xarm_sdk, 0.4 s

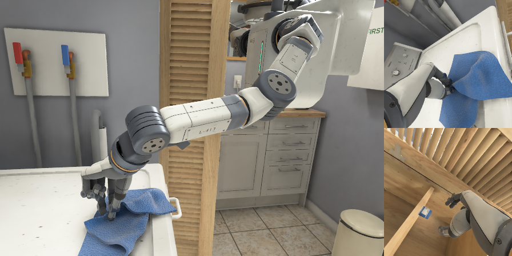R 399 -345 1170, 99 -3 -12, 3 100 -1, 59, tips 15 10 124, 24 84 126, 6 83 125, -10 40 66, -22 39 59. L 546 350 961, 15 8 -99, -57 82 -3, 0, tips 15 -38 126, 24 -51 126, 7 -53 127, -10 -40 63, -21 -40 57. Camera 471 789 1256, -19 -95 -26, -98 19 4
right.set_servo_cartesian([398.6, -345.3, 1169.7, -176.9, 83.0, -178.7])
right.set_gripper_position(520)
right.move_thumb(15.1, 9.7, 124.1)
right.move_index(24.1, 83.5, 125.5)
right.move_middle(6.4, 83.4, 124.9)
right.move_ring(-9.6, 40.4, 65.7)
right.move_little(-21.6, 38.8, 59.4)
left.set_servo_cartesian([545.8, 349.8, 961.2, -178.5, 9.7, -144.7])
left.set_gripper_position(0)
left.move_thumb(14.8, -37.6, 125.7)
left.move_index(24.0, -51.0, 125.9)
left.move_middle(6.9, -52.9, 126.7)
left.move_ring(-10.0, -40.2, 63.0)
left.move_little(-21.1, -39.7, 56.5)

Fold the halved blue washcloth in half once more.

right.set_servo_cartesian([398.9, -345.4, 1169.5, -176.9, 83.0, -178.7])
right.set_gripper_position(525)
right.move_thumb(15.2, 9.0, 124.5)
right.move_middle(6.4, 83.5, 124.9)
right.move_ring(-9.7, 40.4, 65.5)
right.move_little(-21.3, 38.8, 58.9)
left.set_servo_cartesian([544.4, 352.1, 961.4, -178.5, 9.7, -144.7])
left.set_gripper_position(4)
left.move_thumb(15.9, -54.8, 120.0)
left.move_index(21.7, -42.9, 122.8)
left.move_middle(5.8, -43.9, 122.0)
left.move_ring(-10.0, -40.2, 59.1)
left.move_little(-20.9, -39.7, 53.2)
